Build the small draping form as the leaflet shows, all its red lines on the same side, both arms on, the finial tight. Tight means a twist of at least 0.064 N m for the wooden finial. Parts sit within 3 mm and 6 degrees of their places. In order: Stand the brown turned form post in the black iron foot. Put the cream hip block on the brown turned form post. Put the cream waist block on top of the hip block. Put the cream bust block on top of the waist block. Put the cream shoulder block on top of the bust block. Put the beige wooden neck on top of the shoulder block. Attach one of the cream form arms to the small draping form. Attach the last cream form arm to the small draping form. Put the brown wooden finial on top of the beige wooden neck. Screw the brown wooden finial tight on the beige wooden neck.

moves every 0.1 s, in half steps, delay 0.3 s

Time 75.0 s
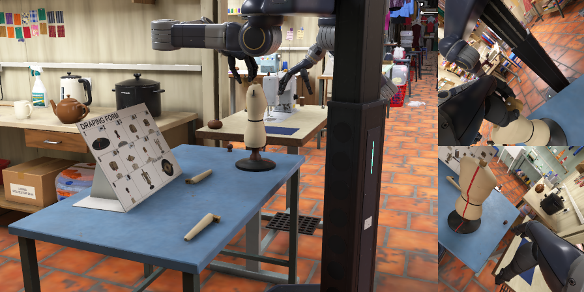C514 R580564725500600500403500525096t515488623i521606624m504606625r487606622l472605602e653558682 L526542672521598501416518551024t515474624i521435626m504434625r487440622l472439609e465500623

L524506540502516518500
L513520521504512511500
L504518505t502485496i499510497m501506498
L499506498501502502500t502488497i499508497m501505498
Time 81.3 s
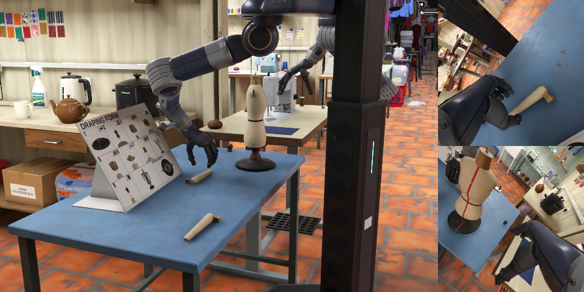C514 R580564725500600500403500525096t515488623i521606624m504606625r487606622l472605602e653558682 L483618651508598518410500543048t515485624i521422626m504422625r487422622l473419610e459534589

Lt500506501i501492501m500495501r500506498l500501500
Lt500516501i502482501m500486502r501523487l502517497
Lt500523499i502480500m501477501r502535468l505536482
Lt500521498i502482498m502478500r503530455l506539460
Li501489498m502485499r502514460l504522455
Ll501505471
Lm500498499l500499489
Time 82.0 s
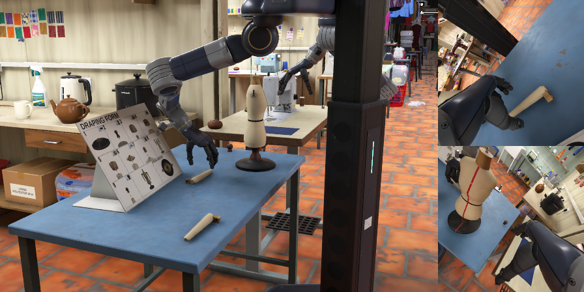C514 R580564725500600500403500525096t515488623i521606624m504606625r487606622l472605602e653558682 L483618651508598518410500543085t515503625i523402626m505404627r489453599l476449599e459534589

Lr500500498l500499497
L501506497t500487502i500508501m500508500r500500499
L503516497498498501500t500483502i500512501m500512500r500500499
L504524499m500512500
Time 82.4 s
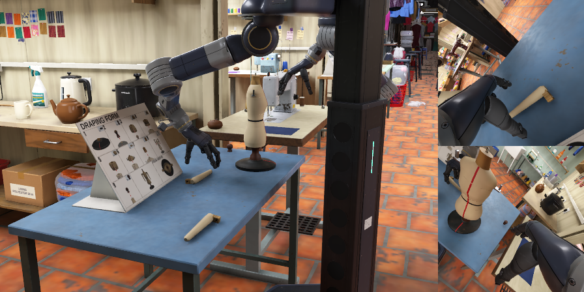C514 R580564725500600500403500525096t515488623i521606624m504606625r487606622l472605602e653558682 L483618651508598518410500543096t515512623i523396625m506394626r490460567l479461561e459534589

L504526499t500490499m500511499
L503526497t500491500i500506499m500512500
L501526496t500489499i500509499m500512500
L501524497t500495500i500510499m500511500
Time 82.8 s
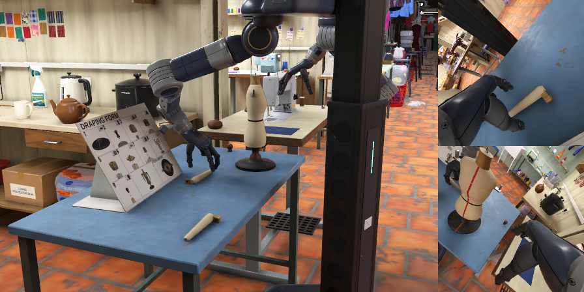C514 R580564725500600500403500525096t515488623i521606624m504606625r487606622l472605602e653558682 L483622651508598517409500542074t515496625i523408626m506406625r490460566l479461560e460536590

L501520497t500497500i500505500m500505500
L499516498t500491500i500509500m500510500
L500512500t500490500i500512500m500512500
L502506499t500490500i500512500m500512500
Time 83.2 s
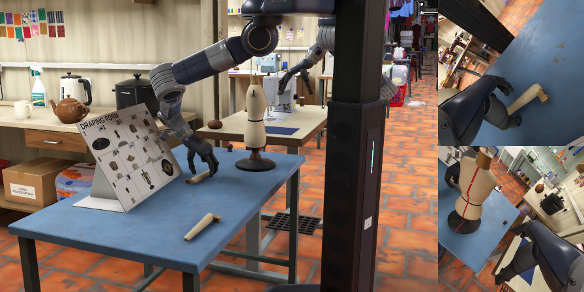C514 R580564725500600500403500525096t515488623i521606624m504606625r487606622l472605602e653558682 L483627651508598517409500542052t515486624i523418625m506421625r490460566l479461560e462539592

Lt500490500i500512500m500512500
Lt500490500i500512500m500511500
Lt500489500i500513500m500505500
Lt500500499i500507500
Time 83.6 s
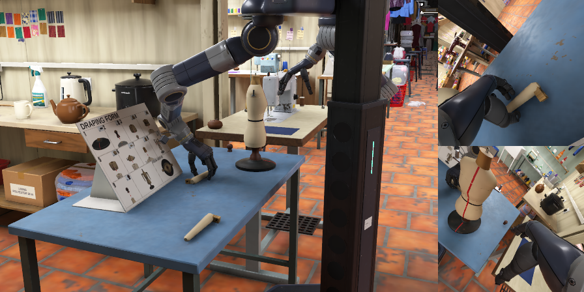C514 R580564725500600500403500525096t515488623i521606624m504606625r487606622l472605602e653558682 L484629651509598517409501542030t515476625i523428626m506433625r490460566l479461560e462540592

L497490499499494503500t500493497i500500499m500505497r500500498l500500499
L497466499495486504500t501486494i499501497m499510495r500500497l501500497
L504436505489474504500t502480493i499503497m499510495r500500497
L511416515480462504500t501486496i500504499m499508497r500500497l501500497e484464491
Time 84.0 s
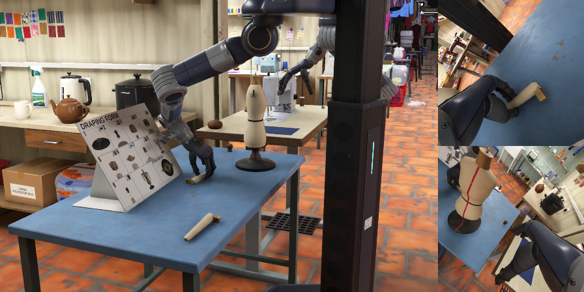C514 R580564725500600500403500525096t515488623i521606624m504606625r487606622l472605602e653558682 L484629651508598516409501542018t515471625i523438626m506438626r490460566l479461560e462539592

L523412532475456502500t499489497m500508497r500500497
L534418552472454499500r500500497l500500498
L539430567470454493500r500500497l500500498
L541444577469454489500t499488497r500500497l500500498
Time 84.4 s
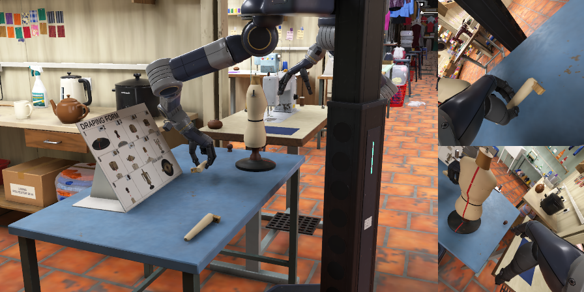C514 R580564725500600500403500525096t515488623i521606624m504606625r487606622l472605602e653558682 L485615653503600506402501520015t517468623i523436625m506439625r490460562l479461557e459532590

L540452581470454487500t499485496m500510496l500499498
L539452580470456485500t499483495i499505499r500499498l500499498
L537448578470460480500t499483494i499506498m499511495l500499498
L532444578471460478500
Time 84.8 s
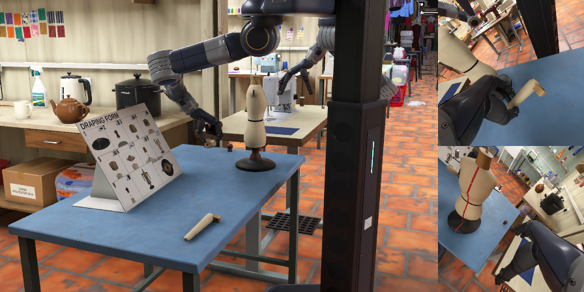C514 R580564725500600500403500525096t515488623i521606624m504606625r487606622l472605602e653558683 L493600667509598485401507484015t516469624i524437625m506440625r491460559l479460554e460528605

L529442573471462476500t499485495i499505498m499510495r499499499l500499499
L525438568471464472500t500483494i499505498m500511495l500499499
L522438566471464470500t500486495i500504499m500510496
L522438566470466468500t499488496i500503499m500509496r500499499
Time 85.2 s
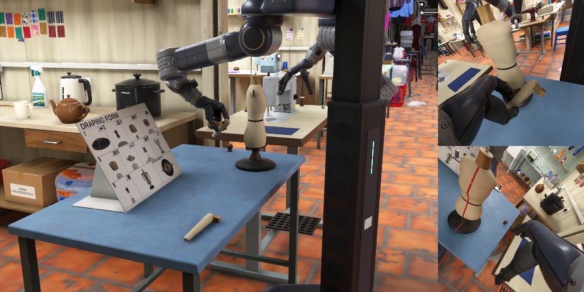C514 R580564725500600500403500525096t515488623i521606624m504606625r487606622l472605602e653558682 L502588685531590469413514453015t516468624i523437625m506440625r491459557l478459552e465527619

L531440566472468467500t499486495i500504499
L543446564472468467500t500484495i499505499m499511496r500498499
L557460557470468466500t500483494m499511495
L573476547468470467500
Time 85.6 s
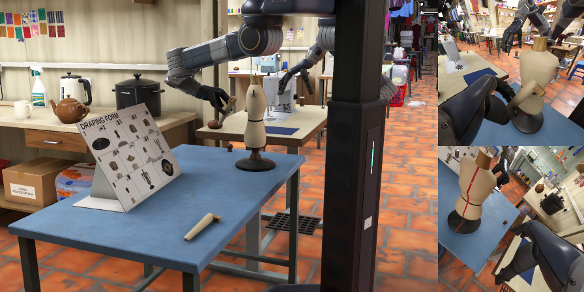C514 R580564725500600500403500525096t515488623i521606624m504606625r487606622l472605602e653558682 L508574700559571462433518428015t516469624i524437625m507440625r490458556l478458551e473527630

L581492534467472471500
L581508521466476475500
L570516506471480482500
L551514494478488491500
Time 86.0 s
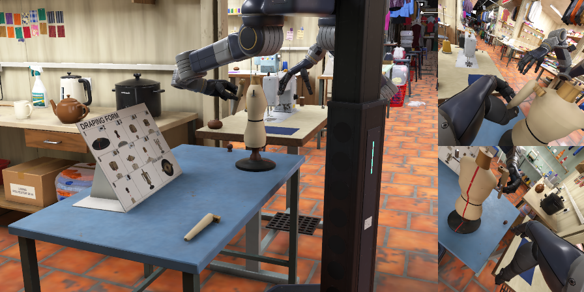C514 R580564725500600500403500525096t515488623i521606624m504606625r487606622l472605602e653558682 L523565712582544465455513412015t516468624i523437625m506440625r490457556l478458551e478532634

L527508491487494498500
L508504493t498489497i500503499m499508496
hold
L501498496500500500500
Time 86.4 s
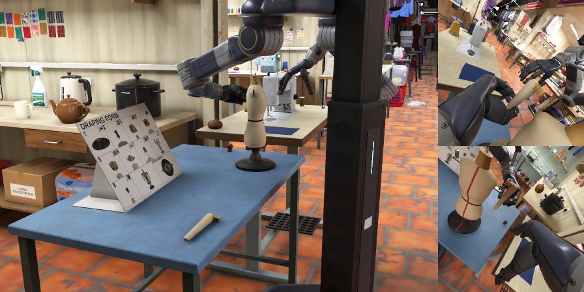C514 R580564725500600500403500525096t515488623i521606624m504606625r487606622l472605602e653558682 L537567714590528468467499406015t516468624i523437625m506440625r490457556l478458551e478536631

L501498497m500508497
hold
Re501502510 L501496497e498502501
R499496498e504506518 Le493508498
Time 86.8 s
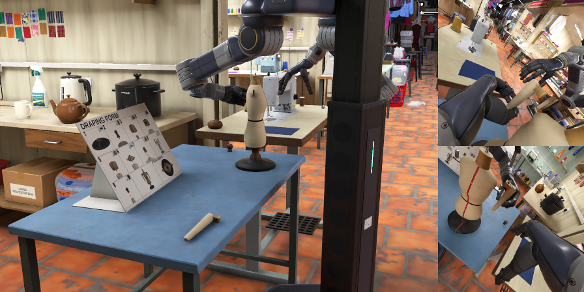C514 R580564725500600500403500525096t515488623i521606624m504606625r487606622l472605602e653558682 L537568714591528468467497406015t515469624i523437625m506440625r490457556l478458551e478536631

Re506508525 Le491514497
Re509508527 Le491518497
R501498496e508510529 L499498496e489520497
Re507510527 Le491518497
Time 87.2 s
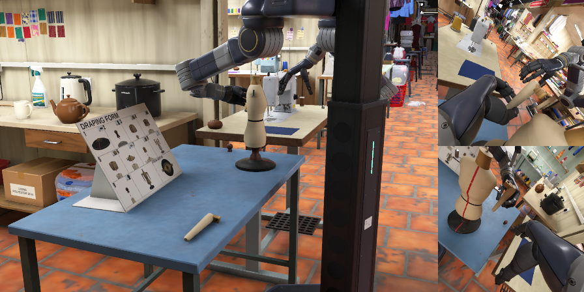C514 R580564725500600500403500525096t515488623i521606624m504606625r487606622l472605602e654559685 L537568714591528468467497406015t515469624i523438625m506440625r490457556l478458551e476538631

R499500496e506508523 Le493516498
Re503506516 L501498497e496512499
hold
hold
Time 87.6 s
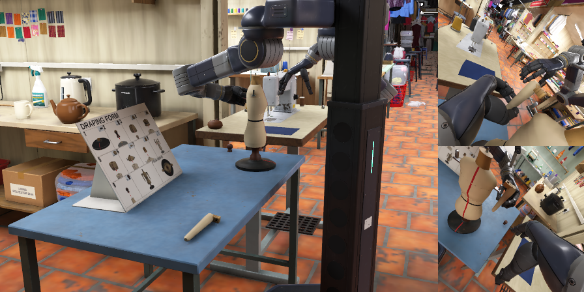C514 R580564725500600500403500525096t515488623i521606624m504606625r487606622l472605602e656561691 L537568714591528468467497406015t515469624i523438625m506440625r490457556l478458551e474542630

hold
R501500497
Lt500488496i500502499m500509496
hold
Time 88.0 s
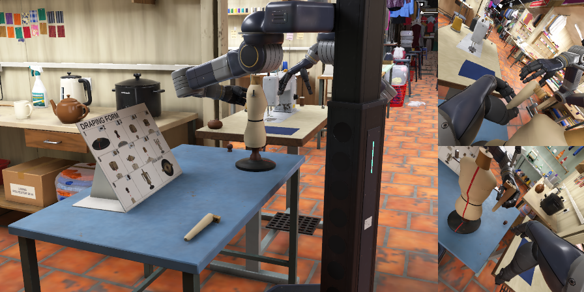C514 R580564725500600500403500525096t515488623i521606624m504606625r487606622l472605602e656562691 L537568714591528468467497405015t515469624i523438625m506440625r490457556l478458551e474542630

L500500494503500497500
L501502489505502490500
L502502487507504483500
L501502489508504485500
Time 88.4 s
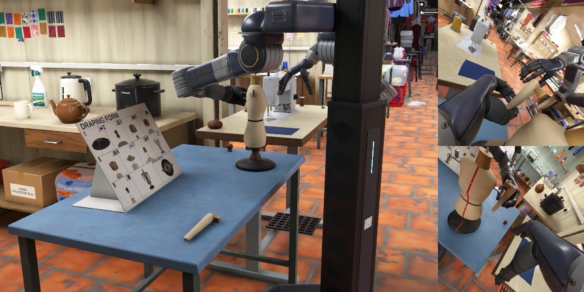C514 R580564725500600500403500525096t515488623i521606624m504606625r487606622l472605602e656562691 L537568714591528468467498406015t515469624i524437624m507440625r490457556l478458551e474543629

L500504494
L501506496
L501508496
L501510496
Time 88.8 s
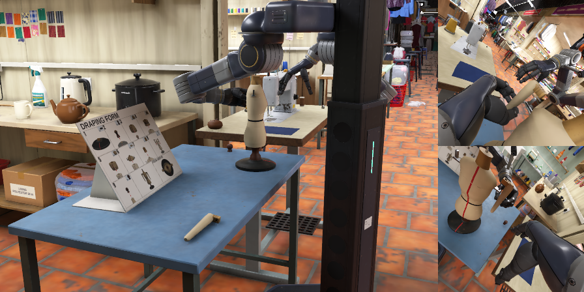C514 R580564725500600500403500525096t515488623i521606624m504606625r487606622l472605602e656562691 L537568712592520467465505406015t515469624i524437624m507440625r490457556l478458551e476548629

L501510497
L501510497
L501510497
L501512497
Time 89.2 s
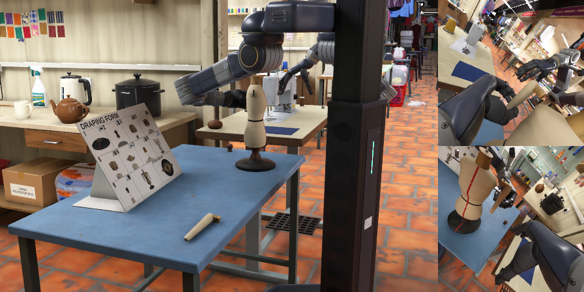C514 R580564725500600500403500525096t515488623i521606624m504606625r487606622l472605602e656562691 L537570712592520467465505406015t515469624i524437624m507440625r490457556l478458551e476549629

L499494496t498487496i499504499m499509495
L499490496t497487496i499505499m499509496
hold
Li500503499
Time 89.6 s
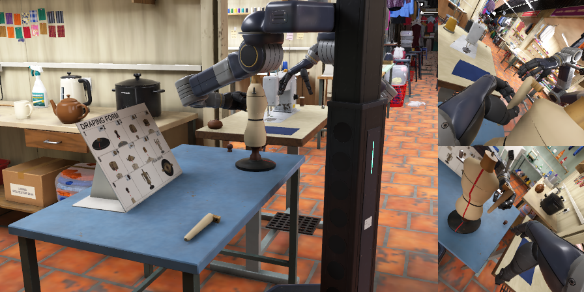C514 R580564725500600500403500525096t515488623i521606624m504606625r487606622l472605602e656562691 L538572712592520467465505406015t518468623i524436625m507440625r490457556l478458551e477549629

hold
hold
L501494497t498489497i500503500
L501490497
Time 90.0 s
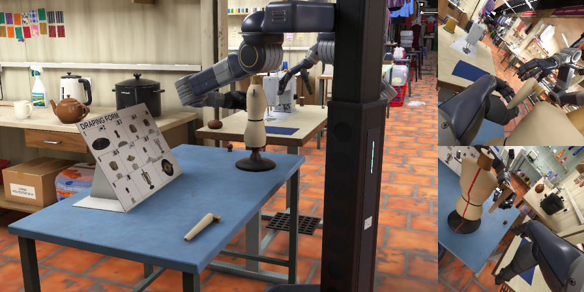C514 R580564725500600500403500525096t515488623i521606624m504606625r487606622l472605602e656562691 L537571712592520467465505406015t516468624i524437625m506440625r490457556l478458551e477549629

L499486498
L499486496
hold
hold
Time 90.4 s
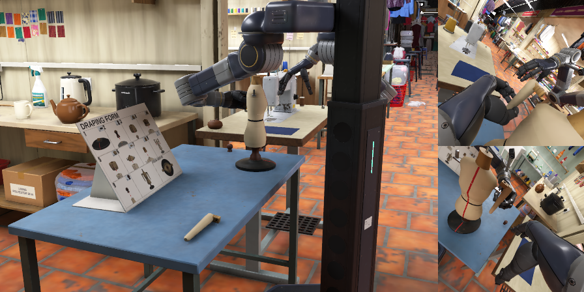C514 R580564725500600500403500525096t515488623i521606624m504606625r487606622l472605602e656562691 L538570712592520467465505406015t515469624i524437625m506440625r490457556l478458551e476548629

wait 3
L501498496
hold
L499498496
L499498496
hold
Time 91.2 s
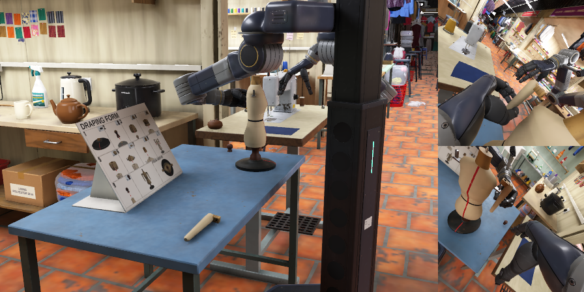C514 R580564725500600500403500525096t515488623i521606624m504606625r487606622l472605602e656562691 L537569712592520467465505406015t515469624i524437625m506440625r490457556l478458551e476548629

hold
L501500497503500497500
L502502499506500494500
L502502499
L501502497
L501506496
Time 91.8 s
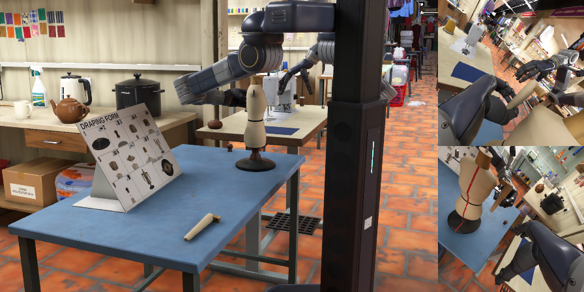C514 R580564725500600500403500525096t515488623i521606624m504606625r487606622l472605602e656562691 L537569712592519467465507406015t515469624i524437625m506440625r490457556l478458551e476549629

L501508496
L499508498
L499508498
L501508497
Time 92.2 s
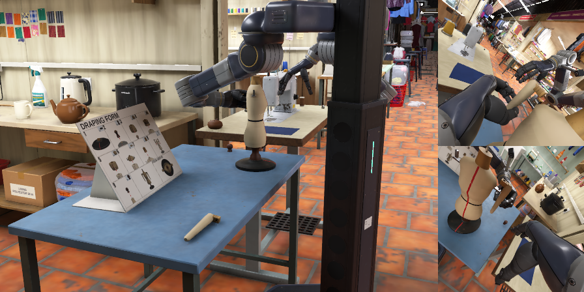C514 R580564725500600500403500525096t515488623i521606624m504606625r487606622l472605602e656562691 L538570712593518467465509407015t515469624i524437625m506440625r490457556l478458551e477550629

L499510496
L499510496
L501510497
L501508497
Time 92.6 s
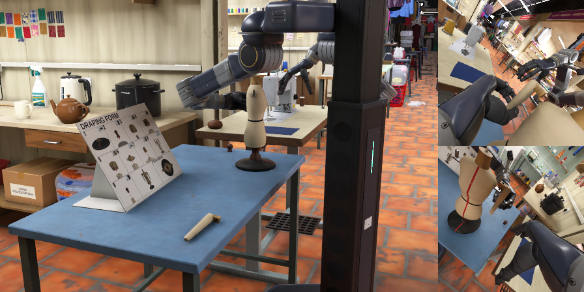C514 R580564725500600500403500525096t515488623i521606624m504606625r487606622l472605602e656562691 L538572712593518467465509407015t515469624i524437625m506440625r490457556l478458551e478551630

L501504497
hold
hold
R508496512500504500500 Lt499490497i499502499m500507497
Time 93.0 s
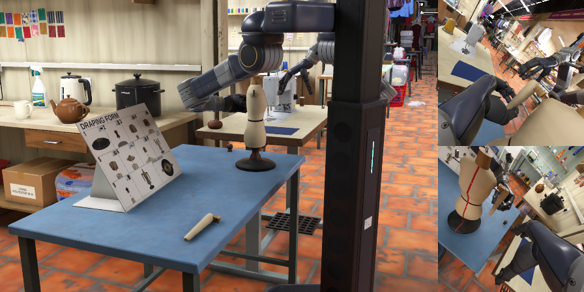C514 R580564725500600500403500525096t515488623i521606624m504606625r487606622l472605602e656562691 L537574712593518467465509407015t515469624i524437625m506440625r490457556l478458551e479551630

R520498529500510500500 L499498496t500496499i500501500m500503499
R534510550500518500500 Lt500501500i500499500m500499500
R544522568502524499500e491520486 Lt500502500i500498500m500498500
R550532574502526499500e481530487 Lt500503500i500496500m500497500
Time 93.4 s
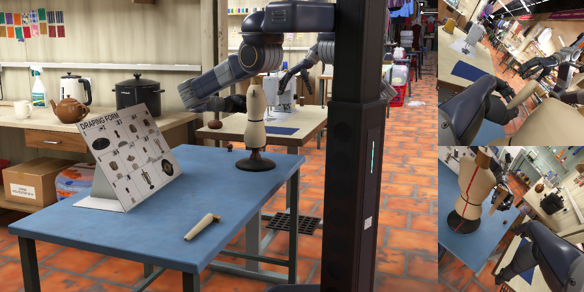C514 R581564727500600500404500527096t515488623i521606624m504606625r487606622l472605602e656562691 L538574712593518467465509407016t515469624i523437625m506440625r490457556l478458551e479551630

R551536576502528499500e474534492 L497498497t500504500i500495500m500496500
R550536578502528499500e469532502 L482498502t500507500i500494500m500491500r500501502l500501501
R548532581502528499500e465528510 L464498506t500505500i500495500m500492500r500502506l501502505
R548534581502528499500e470518512 L456498502r500502504l500501504
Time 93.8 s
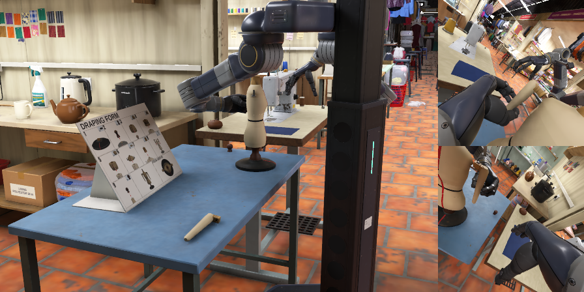C514 R591569743500600500410500544096t515488623i521606624m504606625r487606622l472605602e653567688 L537574712593518467465509407022t515472624i524434625m506437625r490457556l478458551e479551630

R550534578501528497500e471516514 L454498490r500503504l501502504
R551534578501528497500e479508518 L450496464r500502504l501502503
R552534580502528499500e489496518 L445496443l501501503
R549530576502528499500e496490520 L443496437
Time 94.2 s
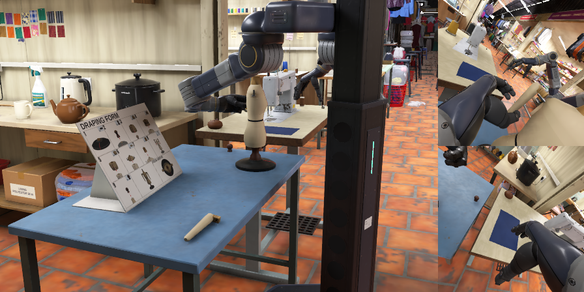C514 R602577761500600500421500562096t515488623i521606624m504606625r487606622l472605602e647572691 L530574713593518467466509407034t515478624i524428625m506429625r490459561l478460555e479550631

R544528568502524499500e498488520 L445496444r500499502
R535522554504518499500 L455498460l500500501
R525514538504512499500 L466498475l500500501
R513504519 L481500487
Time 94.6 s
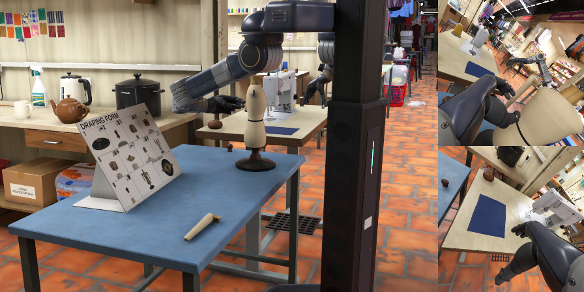C514 R612585777500600499436501577096t515488623i521606624m504606625r487606622l472605602e645570695 L518574702593518468466509406035t515478624i524428625m506428625r490461564l479461558e471550620

R503498503502502499500
hold
hold
hold
